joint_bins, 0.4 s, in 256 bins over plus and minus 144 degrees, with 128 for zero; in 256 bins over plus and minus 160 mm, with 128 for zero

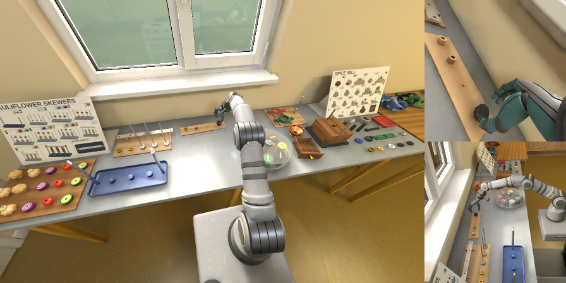R joints 6 53 -6 56 33 42 -48, 683 -39 61, 0 -1 -100, 94 35 0, 43, tips 13 12 104, 18 67 106, 3 67 106. Torso joints 445. Base. Camera 17 143 634, 64 -13 -75, -20 -98 0

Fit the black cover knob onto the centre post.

129 130 129 129 129 126 126 135 128 128 128 128 128 128 128 128 128 128 128 128 128
